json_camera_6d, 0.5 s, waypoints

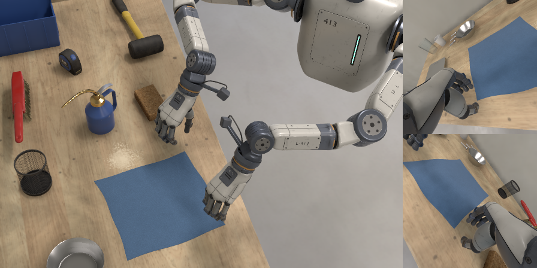R -59 2 1784, 4 60 80, -72 57 -40, 35, tips 15 22 124, 21 71 125, 4 73 125, -12 74 122, -28 76 109. L 51 170 1626, 5 60 79, 79 -51 34, 35, tips 15 -22 124, 21 -71 125, 4 -73 125, -12 -74 122, -28 -76 109. Camera 1436, 1 -64 -77
{"right": {"position": [-0.059, 0.002, 1.784], "rotation": [0.694, 0.560, -0.453, -0.719, 0.571, -0.396], "gripper": 0.035, "thumb": [0.015, 0.022, 0.124], "index": [0.021, 0.071, 0.125], "middle": [0.004, 0.073, 0.125], "ring": [-0.012, 0.074, 0.122], "little": [-0.028, 0.076, 0.109]}, "left": {"position": [0.051, 0.170, 1.626], "rotation": [-0.611, -0.611, 0.504, 0.790, -0.510, 0.339], "gripper": 0.035, "thumb": [0.015, -0.022, 0.124], "index": [0.021, -0.071, 0.125], "middle": [0.004, -0.073, 0.125], "ring": [-0.012, -0.074, 0.122], "little": [-0.028, -0.076, 0.109]}}

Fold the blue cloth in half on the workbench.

{"right": {"position": [-0.051, 0.028, 1.776], "rotation": [0.622, 0.614, -0.486, -0.781, 0.530, -0.331], "gripper": 0.038, "thumb": [0.015, 0.020, 0.125], "index": [0.021, 0.073, 0.125], "middle": [0.004, 0.073, 0.125], "ring": [-0.012, 0.074, 0.122], "little": [-0.028, 0.077, 0.109]}, "left": {"position": [0.038, 0.185, 1.644], "rotation": [-0.498, -0.673, 0.547, 0.865, -0.432, 0.256], "gripper": 0.038, "thumb": [0.015, -0.021, 0.124], "index": [0.021, -0.073, 0.125], "middle": [0.004, -0.073, 0.125], "ring": [-0.012, -0.074, 0.122], "little": [-0.028, -0.077, 0.109]}}
